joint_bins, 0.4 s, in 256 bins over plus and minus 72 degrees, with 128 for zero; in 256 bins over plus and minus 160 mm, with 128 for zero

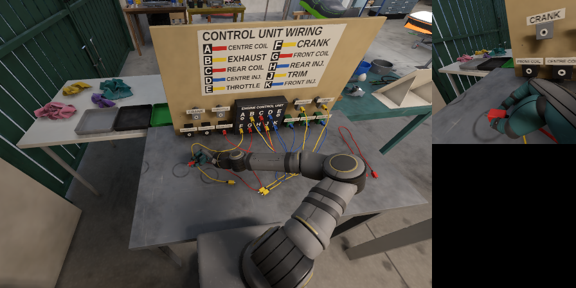R joints 62 74 68 125 14 -4 -33, 461 186 79, -11 81 -57, 99 13 -1, 2, tips 13 28 104, 14 49 105, 6 37 54. Torso joints 586. Base. Head -8 49. Camera 17 147 706, 65 -9 -75, -14 -99 0

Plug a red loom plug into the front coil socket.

98 138 134 124 133 75 141 0 128 128 128 128 128 128 128 129 127 128 128 128 128 128 128
